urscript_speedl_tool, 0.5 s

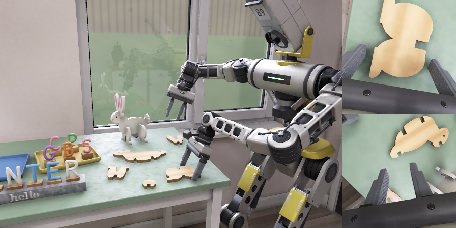R 16 327 1101, -33 94 -12, -94 -33 -2, 36. L 79 491 928, -38 91 -14, -33 0 94, 105. Base. Camera 1267, 1 28 96, 100 -2 0

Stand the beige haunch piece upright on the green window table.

speedl(in_tool([0.000, 0.000, 0.000, 0.00, 0.00, 0.00]), a=5) # right
rq_move(172) # right
speedl(in_tool([0.000, 0.000, 0.001, 0.00, 0.00, 0.00]), a=5) # left
rq_move(102) # left
set_base([0.000, 0.000, 0.000])
